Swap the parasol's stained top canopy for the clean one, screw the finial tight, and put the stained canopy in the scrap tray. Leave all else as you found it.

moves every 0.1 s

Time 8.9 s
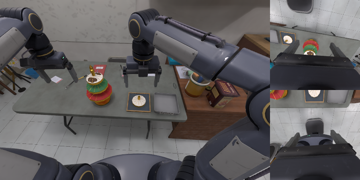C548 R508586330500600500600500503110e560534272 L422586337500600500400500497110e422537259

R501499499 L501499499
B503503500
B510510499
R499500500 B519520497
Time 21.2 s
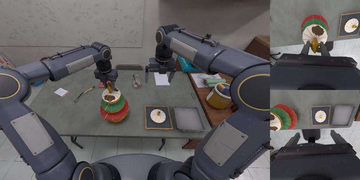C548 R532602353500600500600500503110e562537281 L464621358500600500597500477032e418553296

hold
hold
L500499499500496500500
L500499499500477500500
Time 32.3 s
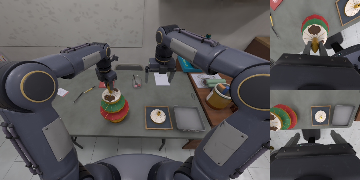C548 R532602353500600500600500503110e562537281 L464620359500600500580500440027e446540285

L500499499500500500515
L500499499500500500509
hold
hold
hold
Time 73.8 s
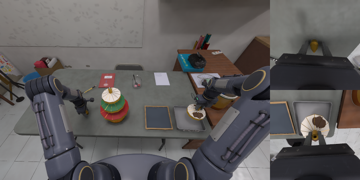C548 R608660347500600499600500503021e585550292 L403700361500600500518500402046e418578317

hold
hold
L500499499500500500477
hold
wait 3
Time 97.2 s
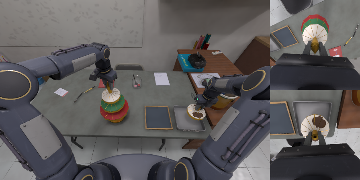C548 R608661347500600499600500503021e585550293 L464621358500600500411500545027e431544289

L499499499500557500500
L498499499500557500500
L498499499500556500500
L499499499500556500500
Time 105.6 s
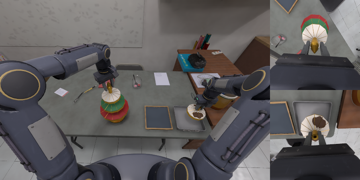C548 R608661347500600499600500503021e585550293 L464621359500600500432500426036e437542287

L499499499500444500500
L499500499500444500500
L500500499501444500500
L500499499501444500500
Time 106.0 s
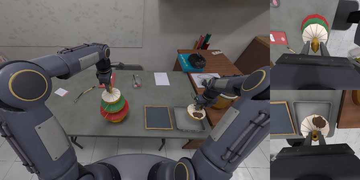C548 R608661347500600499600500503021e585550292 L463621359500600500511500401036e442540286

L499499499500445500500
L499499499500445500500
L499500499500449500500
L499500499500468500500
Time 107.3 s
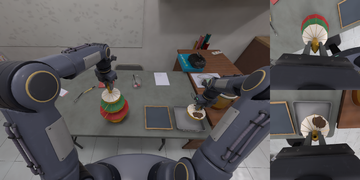C548 R608661347500600499600500503021e585550293 L463621358500600499585500448027e448540285

hold
L498500500501523500500
L498500499501547500500
L498500499501556500500
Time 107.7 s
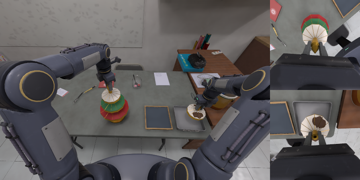C548 R608661347500600499600500503021e585550293 L463621359500600500555500416027e445540285

L498500499500555500500
L498500499500557500500
L498500499500557500500
L498500499500557499500
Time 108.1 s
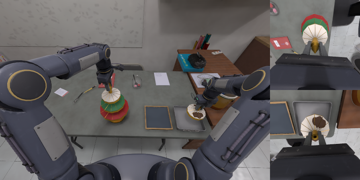C548 R608661347500600499600500503021e585550293 L464621359500600500474500404027e441541286

L498500499500555499500
L499500499500555500500
L499500499500556500500
L498500499500555500500
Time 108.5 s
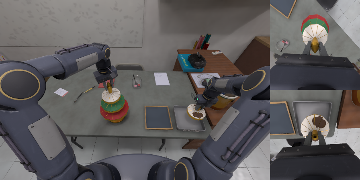C548 R608661347500600499600500503021e585550293 L464621359500600500411500454027e437542288

L498500499500555500500
L498500499500556500500
L498501499500556500500
L498501499500555500500
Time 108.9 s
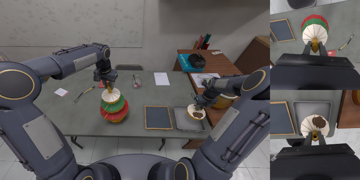C548 R608661347500600499600500503021e585550293 L464621359500600500407500536027e433543289

L498502499500557500500
L498502499500556500500
L498503499500556500500e488507506
L498503499500555500500
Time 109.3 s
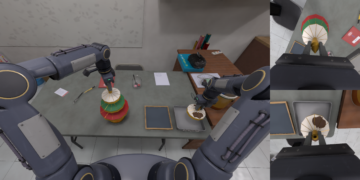C548 R608661347500600499600500503021e585550293 L464621358500600500454500589027e428545290

L498504499500554500500
L498504499500541500500
L498503499500530500500
L498503499500523500500
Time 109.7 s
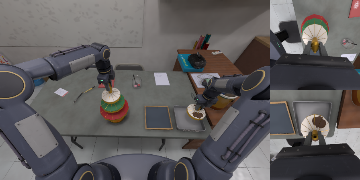C548 R608661347500600499600500503021e585550293 L464621358500600500520500598027e425547292

L498503499500522500500
L498503499500522500500
L498503499500522500500
L498503499500522500500
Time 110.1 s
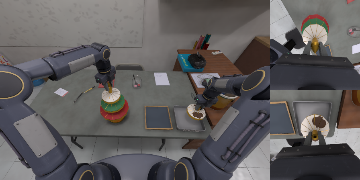C548 R608661347500600499600500503021e585550293 L464621358500600500548500588027e424548292

L498503499500523500500
L498504499500523500500
L498504499500521500500
L498504499500516500500
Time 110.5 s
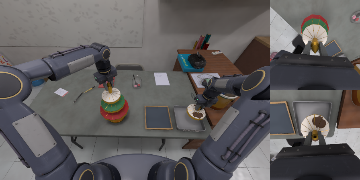C548 R608661347500600499600500503021e585550293 L463621358501600500575499566027e422549293

L498504499499511500500
L498504498499509501500
L498504498500508501500
L499504498500508500500
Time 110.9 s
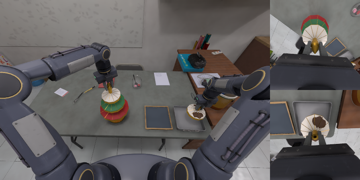C548 R608661347500600499600500503021e585550293 L463621358500600500583500556027e422550293

L499503498499508500500
L499503498499508500500
L499503498500508500500
L499503497500508500500
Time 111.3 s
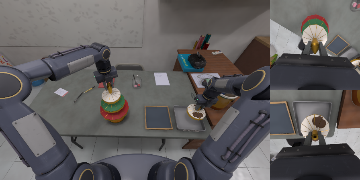C548 R608661347500600499600500503021e585550293 L463621358500600500589500546027e421550293

L499499499500500500500
hold
hold
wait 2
L499499499500499500523
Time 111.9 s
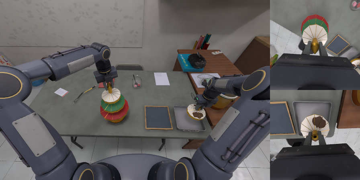C548 R608661347500600499600500503021e585550292 L463621358500600500588500547027e421550293

hold
hold
hold
L500500499500499500522
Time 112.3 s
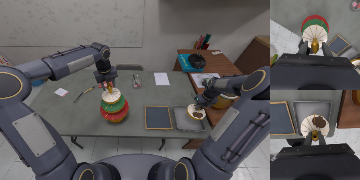C548 R608661347500600499600500503021e585550292 L463621358500600500588500547050e421550293

R498504499 L500495499
R496511500 L499487498
R493523502 L499472498
R490537503 L500458498
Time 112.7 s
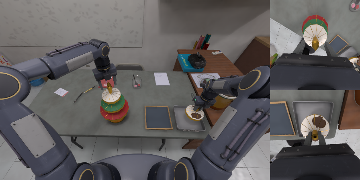C548 R606666348500600499600500503021e586552296 L463615358500600500588500548070e422549292

R491541503 L489459499
R493537502 L469472500
R495530501 L454486501
R497525500 L447495502
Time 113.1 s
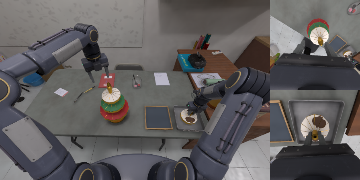C548 R603683349500600499600500503021e587561305 L452602359500600500588500548070e420547287

R499518500 L446499502
R500510500 L448500502
R500505499 L456500501
R499501499500500500529 L470500500
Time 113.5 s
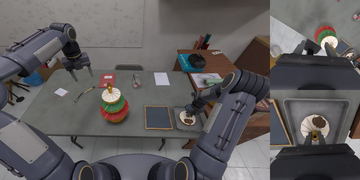C548 R603688349500600499600500503021e588565308 L431602360501600500588500548070e415548283

L483499500
L493499500
hold
hold
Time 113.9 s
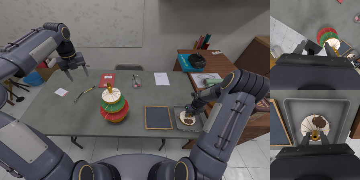C548 R603689349500600499600500503043e588565308 L426602360500600500588500548070e414548283

hold
hold
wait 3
R501499499 L501499498
hold
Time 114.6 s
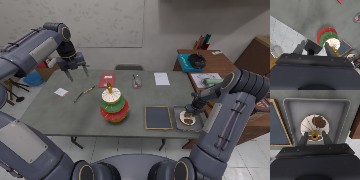C548 R603689349500600499600500503050e588565308 L426602360500600500588500548070e414548283

hold
L500500499
hold
R500499500500500500520
R500495499
R500487498
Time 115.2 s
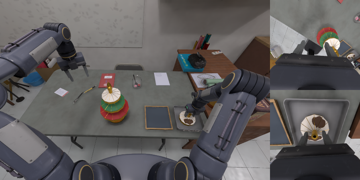C548 R603687349500600499600500503050e588564308 L427602360500600500588500548070e414548283

R501474499
R502460500
R501451500
R499449499
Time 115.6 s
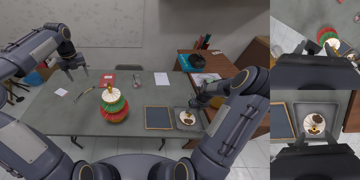C548 R604670349500600499600500503070e586556300 L427602360500600500588500548070e414548283

R499457499
R500470499
R501484499
R500494499
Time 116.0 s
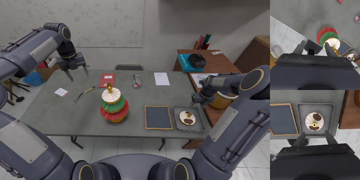C548 R604659349500600499600500503070e584549293 L427602360500600500588500548070e414548283

hold
hold
R500499499
hold
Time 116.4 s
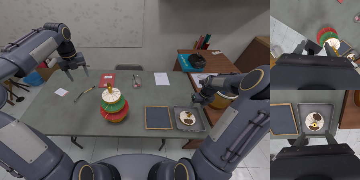C548 R604659349500600499600500503070e584549293 L427602360500600500588500548070e414548283

hold
hold
hold
hold
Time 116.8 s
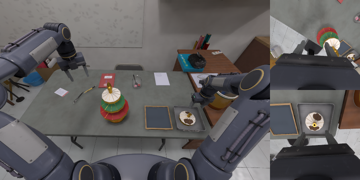C548 R604659349500600499600500503070e584549293 L427602360500600500588500548070e414548283

done
